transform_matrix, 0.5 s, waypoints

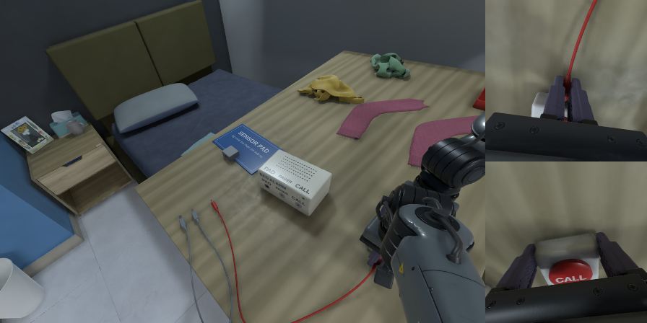R 51 -15 25, 5 20 -98, -97 24 0, 85. L 77 84 25, 0 0 -100, 97 -25 0, 11. Base. Camera 147 359 559, 50 -51 -70, -80 -58 -15
right matrix: -0.238 -0.970 0.049 0.051 -0.949 0.243 0.203 -0.015 -0.209 0.002 -0.978 0.025; gripper: 0.085
left matrix: 0.247 0.969 0.000 0.077 0.969 -0.247 0.003 0.084 0.003 -0.001 -1.000 0.025; gripper: 0.011
base: 0.000 0.000 0.000

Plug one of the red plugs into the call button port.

right matrix: -0.248 -0.967 0.052 0.051 -0.948 0.253 0.194 -0.014 -0.200 -0.001 -0.980 0.025; gripper: 0.075
left matrix: 0.257 0.966 0.003 0.073 0.966 -0.257 -0.007 0.070 -0.006 0.005 -1.000 0.026; gripper: 0.000
